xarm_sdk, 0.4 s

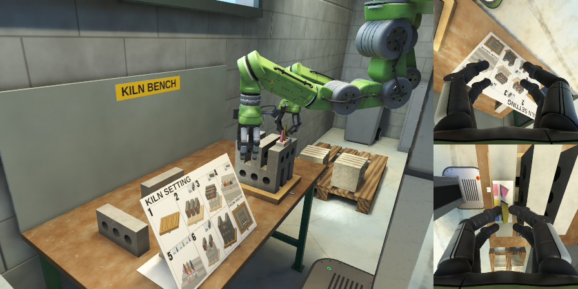R 406 53 284, 4 2 -100, 100 3 4, 10, tips 18 -13 147, 18 13 147, -18 21 146, -18 -21 147. L 356 500 344, 0 0 -100, -60 80 0, 57, tips 19 36 146, 18 -37 147, -18 -36 147, -18 36 147. Base. Camera -46 1249 681, 53 -77 -35, -82 -58 3
right.set_servo_cartesian([406.2, 52.5, 284.0, 177.6, -1.3, 91.6])
right.set_gripper_position(67)
right.move_thumb(18.2, -13.3, 146.7)
right.move_index(18.4, 12.6, 147.2)
right.move_middle(-18.4, 20.7, 146.4)
right.move_ring(-18.4, -20.8, 146.6)
left.set_servo_cartesian([355.6, 500.4, 343.7, 179.9, 0.1, -143.2])
left.set_gripper_position(385)
left.move_thumb(18.5, 36.5, 146.2)
left.move_index(18.4, -36.6, 146.9)
left.move_middle(-18.4, -36.3, 146.7)
left.move_ring(-18.4, 36.3, 147.0)
base.move(0.0, 0.0, 0.0)

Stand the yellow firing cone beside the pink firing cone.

right.set_servo_cartesian([405.7, 52.6, 275.6, 177.6, -1.2, 93.0])
right.set_gripper_position(0)
right.move_thumb(19.0, -10.5, 145.9)
right.move_index(18.4, 8.8, 145.9)
right.move_middle(-18.4, 21.0, 146.5)
left.set_servo_cartesian([355.6, 500.6, 343.6, 179.9, 0.1, -143.2])
left.set_gripper_position(384)
left.move_index(18.4, -36.5, 146.9)
left.move_middle(-18.4, -36.2, 146.7)
left.move_ring(-18.4, 35.3, 146.4)
base.move(0.0, -0.1, 0.0)
